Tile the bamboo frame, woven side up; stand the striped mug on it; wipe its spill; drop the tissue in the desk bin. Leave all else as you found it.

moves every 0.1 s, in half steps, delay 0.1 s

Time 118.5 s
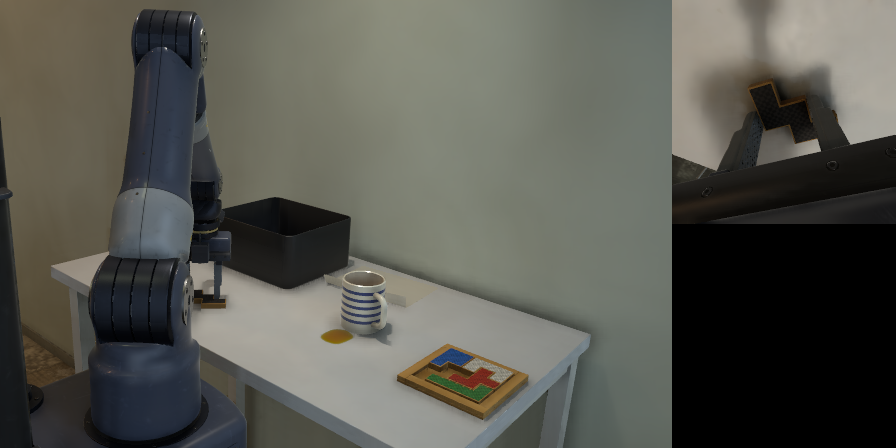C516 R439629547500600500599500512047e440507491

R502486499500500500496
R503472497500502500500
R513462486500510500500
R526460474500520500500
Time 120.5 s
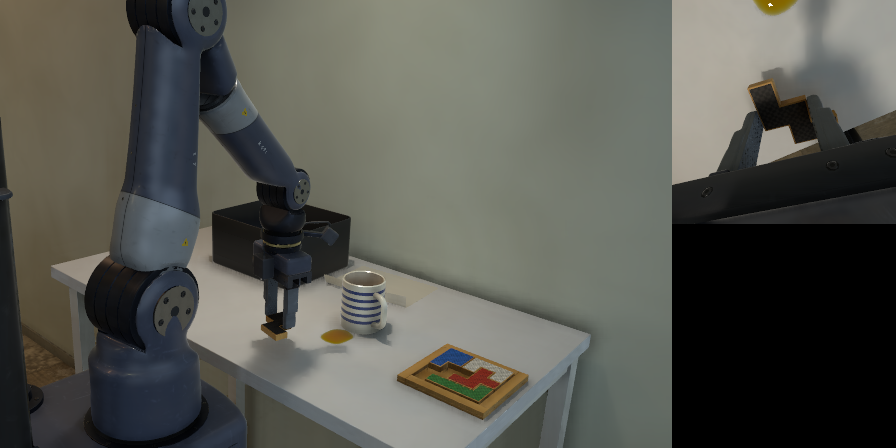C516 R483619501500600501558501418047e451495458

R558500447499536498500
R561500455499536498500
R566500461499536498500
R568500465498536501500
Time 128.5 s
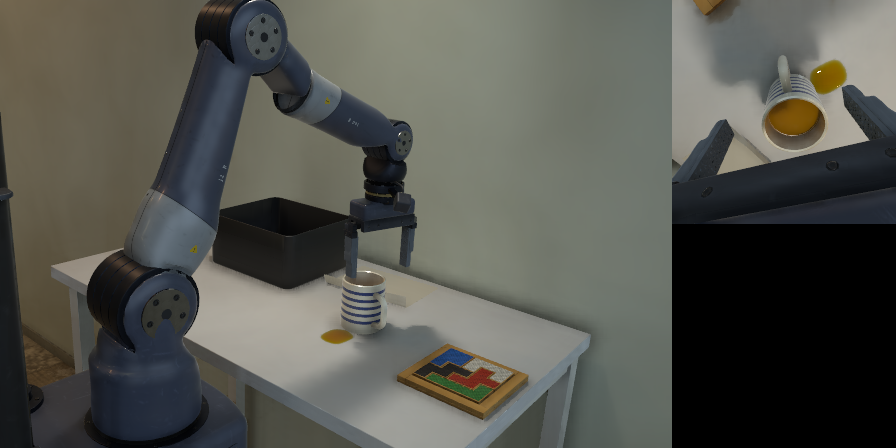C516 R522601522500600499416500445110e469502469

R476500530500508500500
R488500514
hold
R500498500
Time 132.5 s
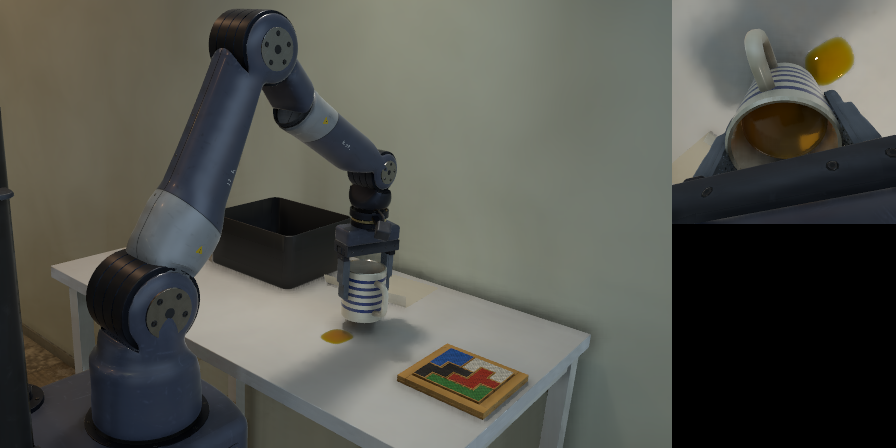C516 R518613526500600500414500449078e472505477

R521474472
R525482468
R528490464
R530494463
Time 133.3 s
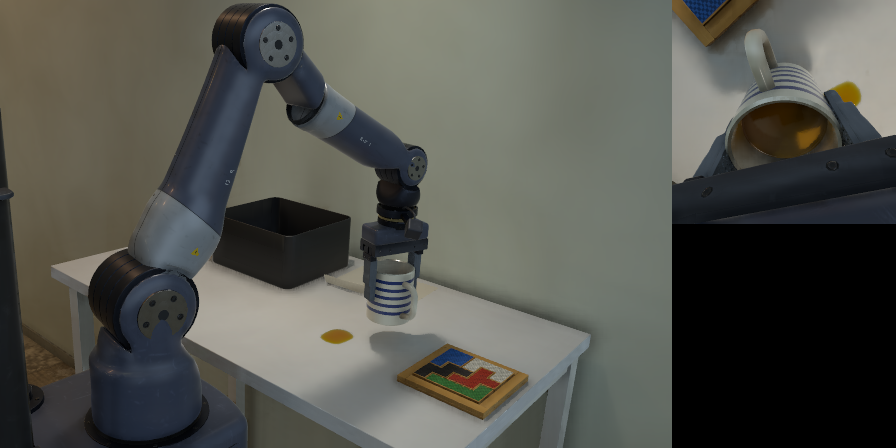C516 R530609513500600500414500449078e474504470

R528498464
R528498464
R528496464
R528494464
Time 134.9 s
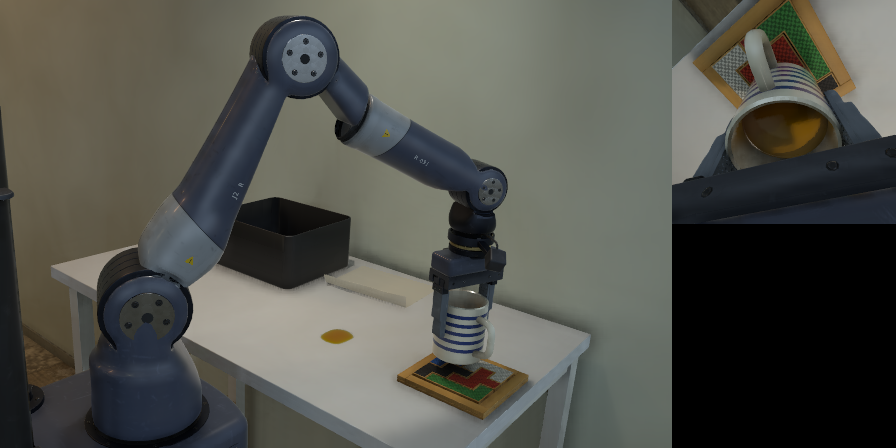C516 R555610483500600500414500449078e486507460

R509514485
R503514492
R498510496
R499508498
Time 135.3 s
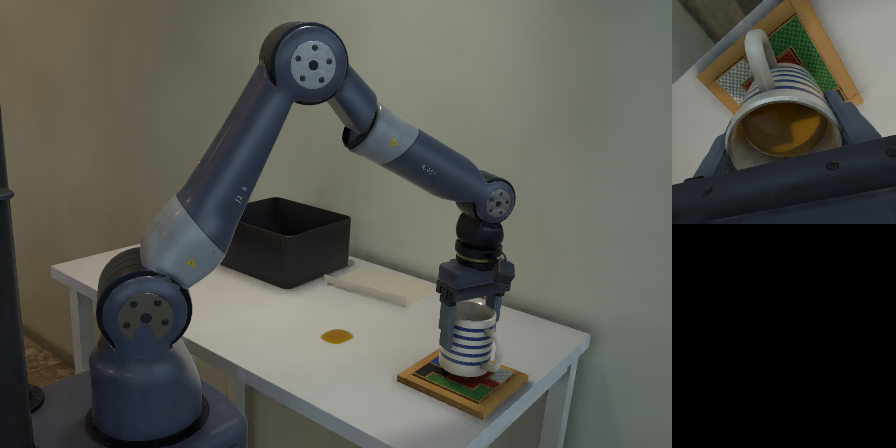C516 R557614481500600500414500449078e489509459

hold
hold
hold
R497496499
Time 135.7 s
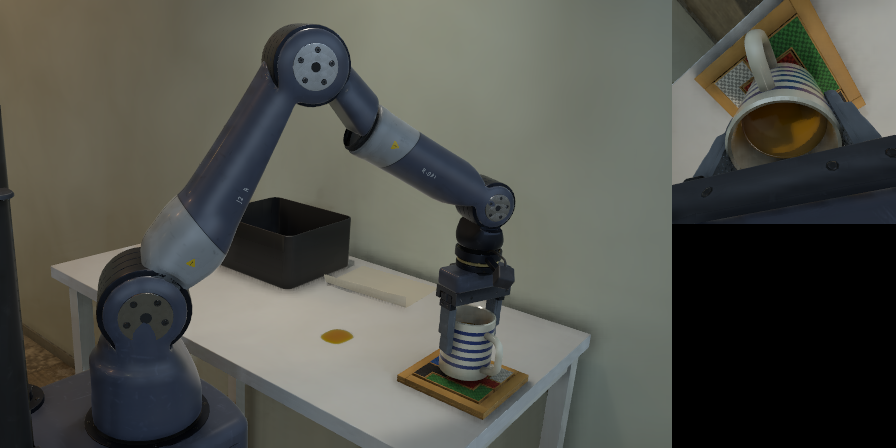C516 R557615480500600500414500449078e490509459

R497498499
hold
R500498500
R500500500
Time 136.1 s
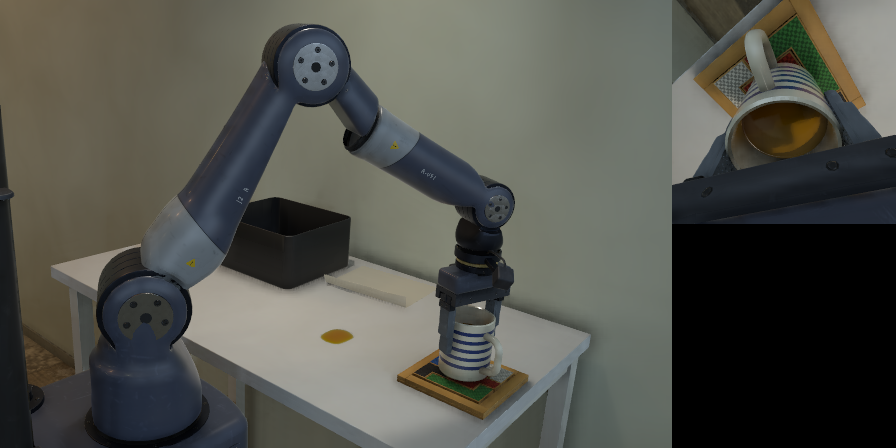C516 R557615481500600500414500449078e490509459

hold
R497498499
R497498499
hold
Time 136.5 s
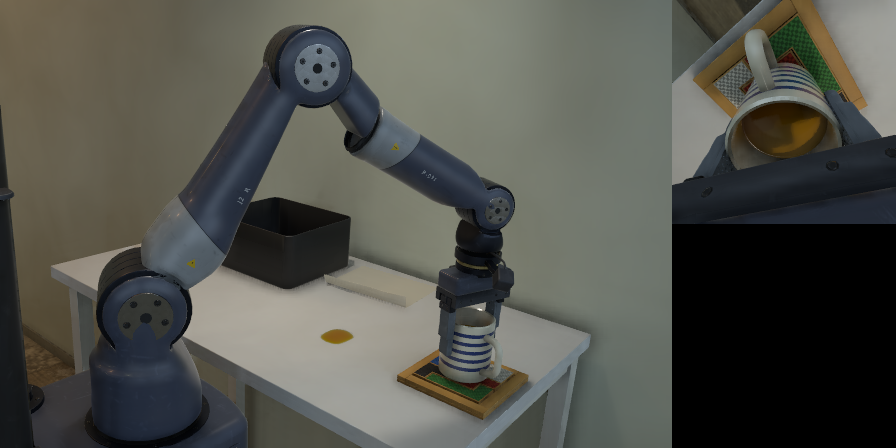C516 R557616481500600500414500449078e490510459

R499498498
R499498498
R499500498
hold
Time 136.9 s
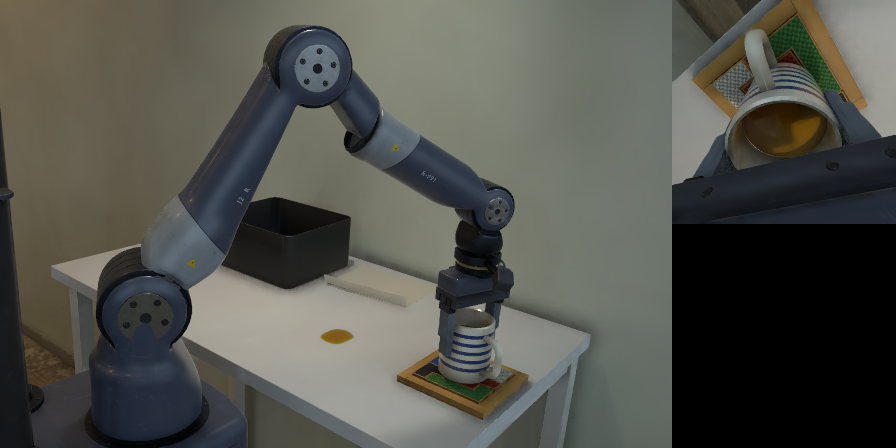C516 R557616481500600500414500449078e490510459

R499496498
hold
hold
hold
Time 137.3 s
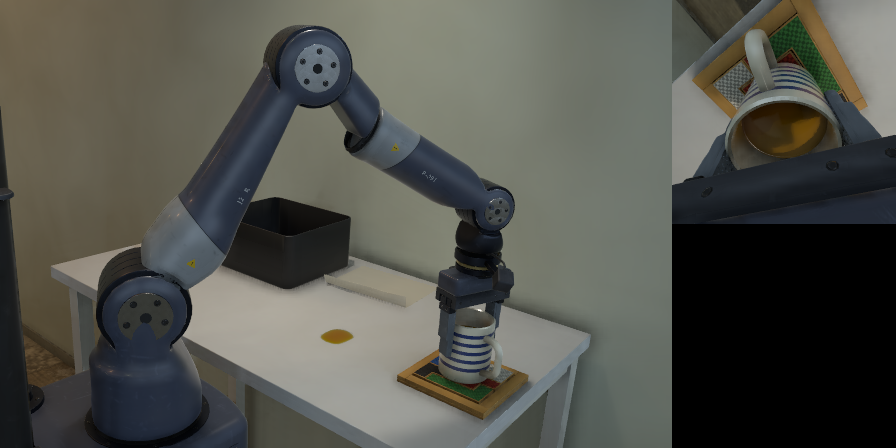C516 R557616481500600500414500449078e490510459

hold
hold
hold
hold
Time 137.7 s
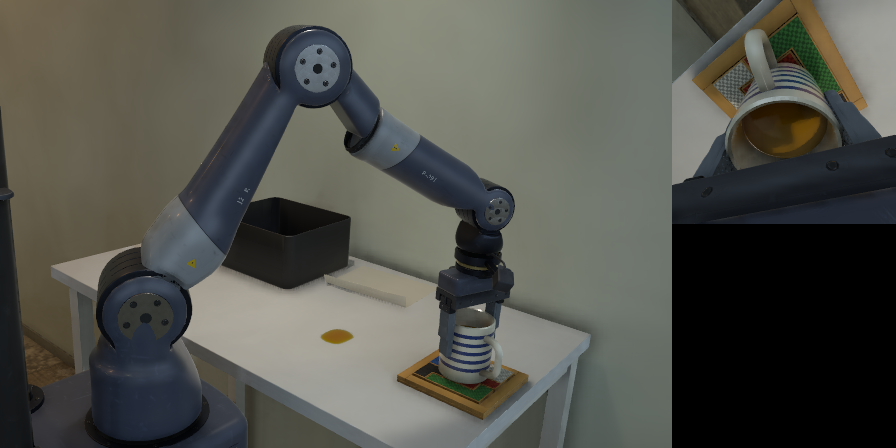C516 R557616481500600500414500449078e490510459

hold
R498500501500500500532
hold
hold
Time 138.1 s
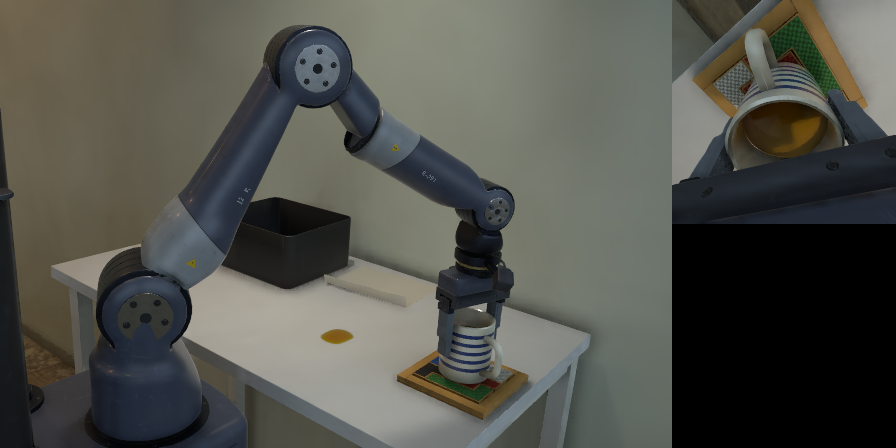C516 R557616481500600500414500449088e491510459

R499500498
hold
hold
hold
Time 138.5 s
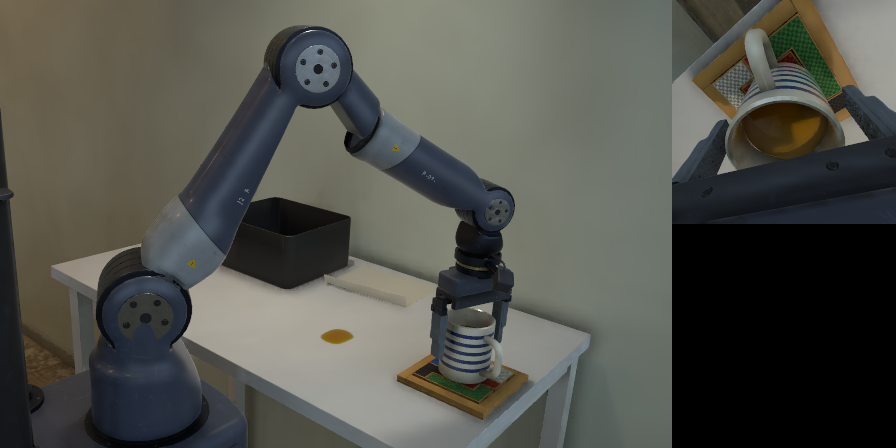C516 R557617481500600500414500449110e491510459

hold
R497486499
R497468499
R497450499
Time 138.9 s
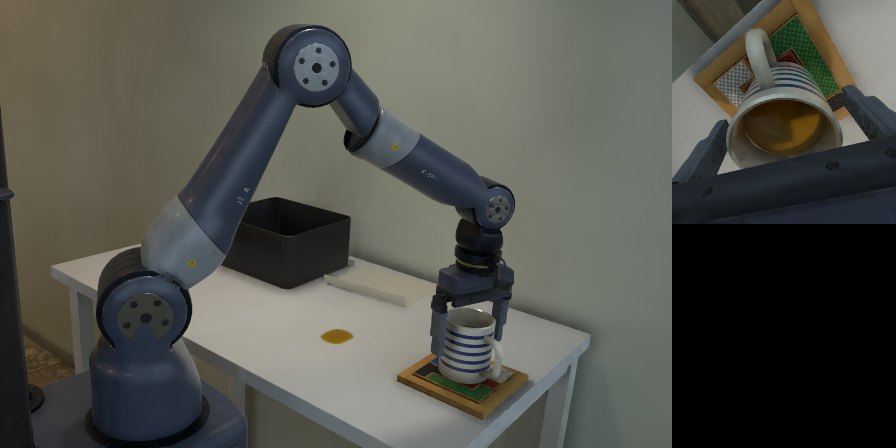C516 R557615481500600500414500449110e490509459

R498436501
R498426505
R493426514
R483450536500498500500
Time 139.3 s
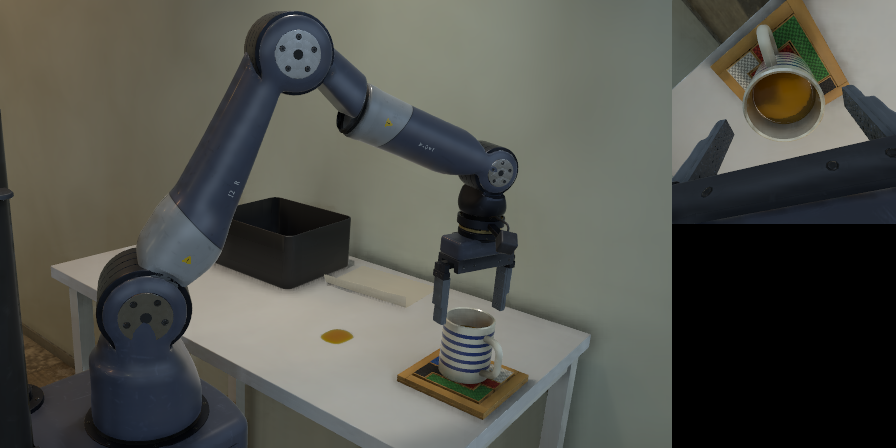C516 R556601481500600500414500449110e485506458

R474480561500494500500
R469500574500492500500
R465506576500490500460
R465508576500490500460
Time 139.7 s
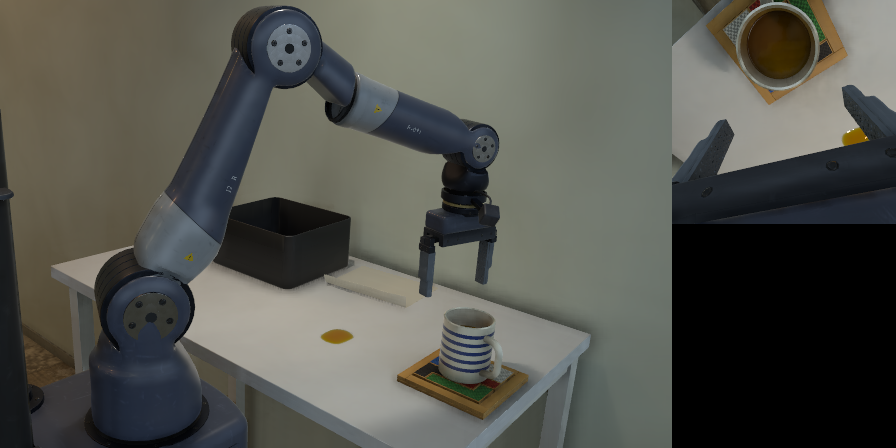C516 R551597495500600500416500445110e481504461

R465510576500490500460
R466510578500490500460
R465508576502488499462
R467508575503490501500
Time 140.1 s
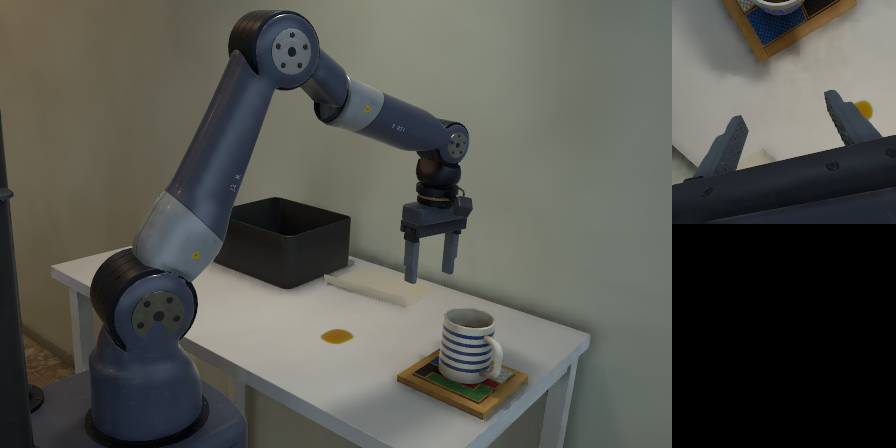C516 R544599512501600499421500439074e479506468

R467508577501490502500
R469508576500490500500
R466508578502488499500
R467510575502490499500
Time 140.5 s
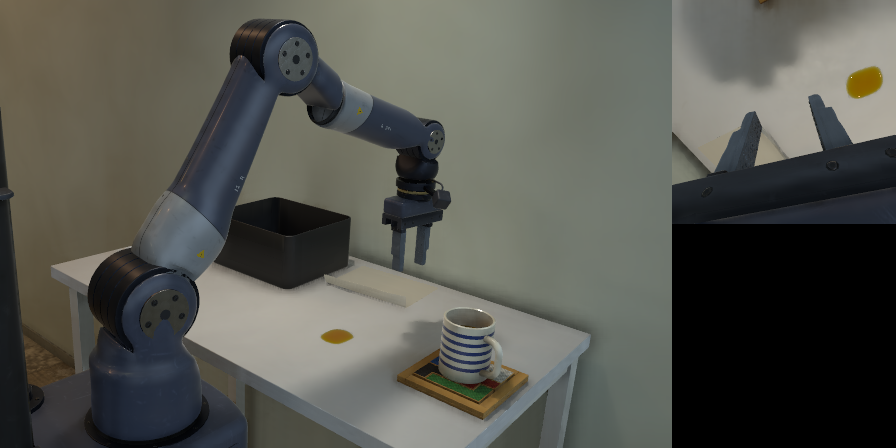C516 R537601529500600499426500433050e479508476

R468514572500490500500
R467524571500490500500
R469534570500490500500
R473540564502490499500
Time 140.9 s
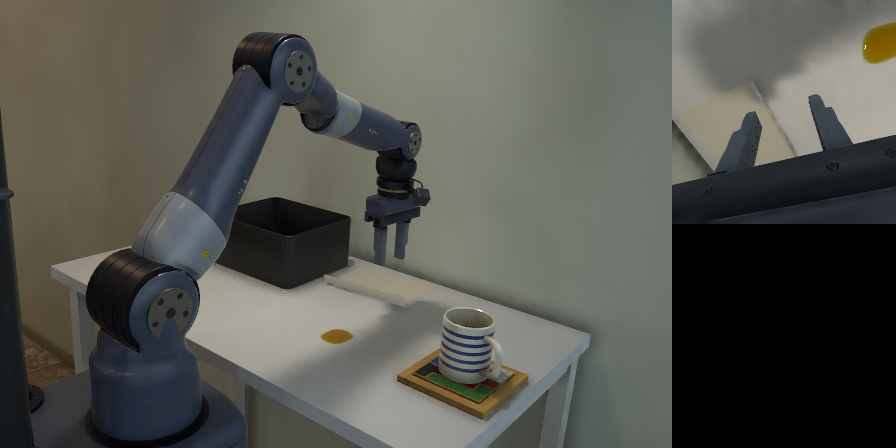C516 R530605545501600499431500427050e478513485

R473544559503490501500
R474542552501490502500
R477538549500490500500
R481530538502490499500
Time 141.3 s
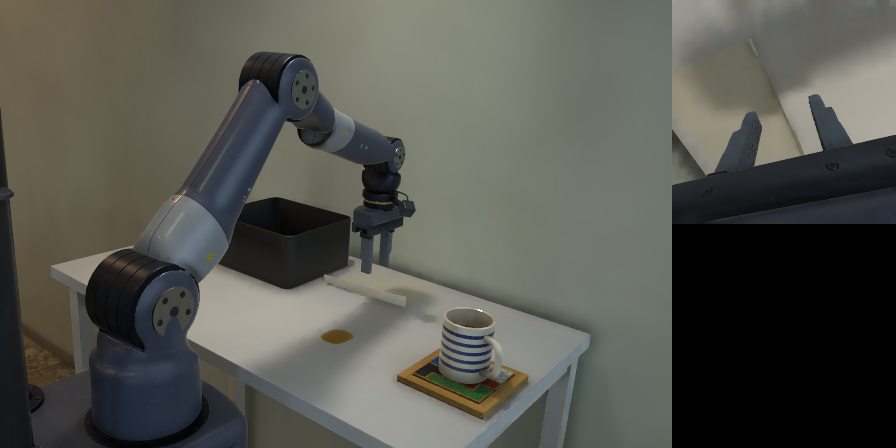C516 R524615558500600499437499422050e479520495

R487520525502492499500
R494508511
hold
R499498498
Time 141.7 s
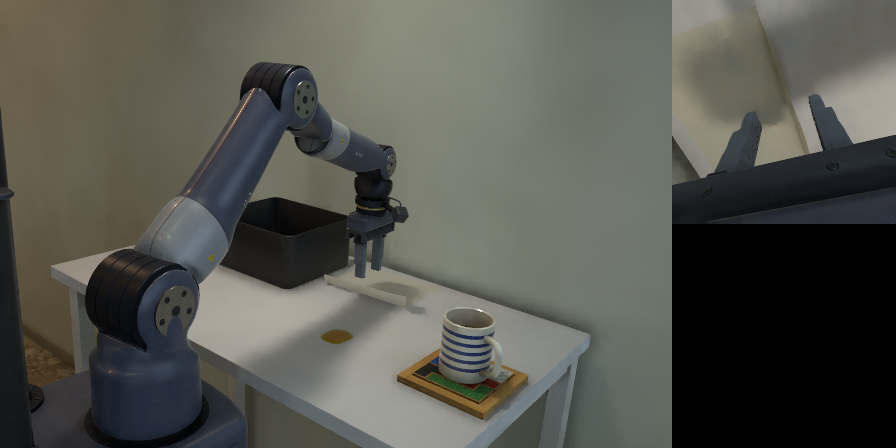C516 R522619563501600499441500420050e479524500

hold
hold
hold
hold
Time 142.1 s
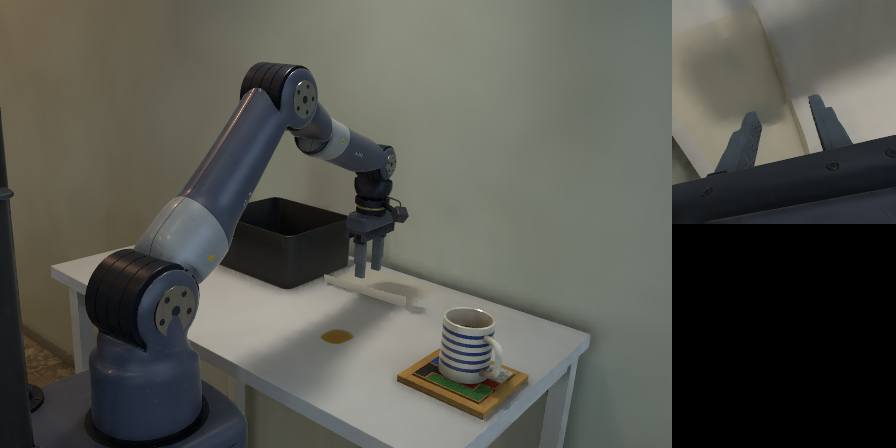C516 R522619563501600500441500420050e479524500

R500498496
hold
hold
hold
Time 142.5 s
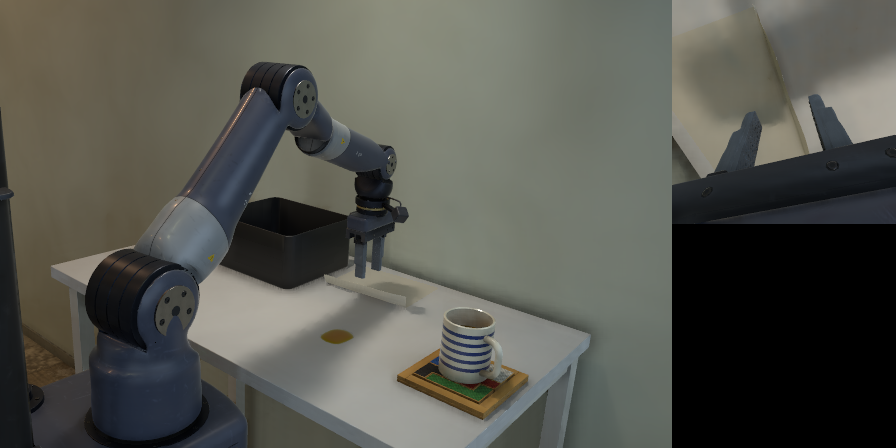C516 R522619563501600500441500420050e479524500

R499504498500500500490
R499514498
R498524496
R498530496
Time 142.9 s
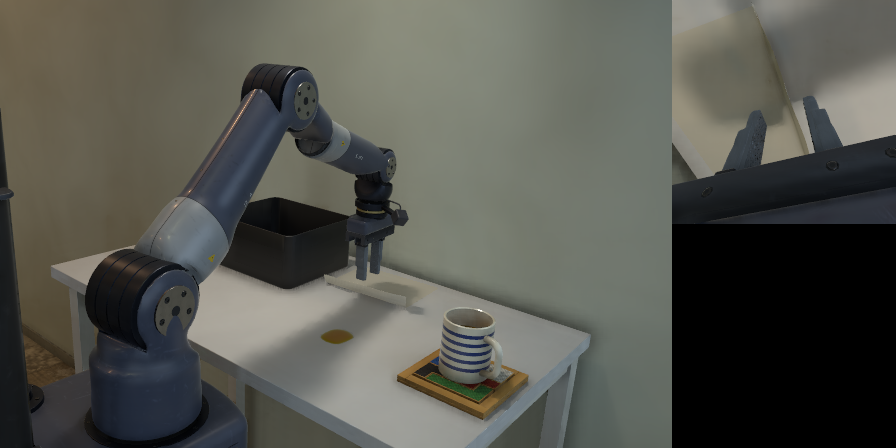C516 R522621563500600499441500420040e479524500

R498534496
R499532498
R499526498
R499518498
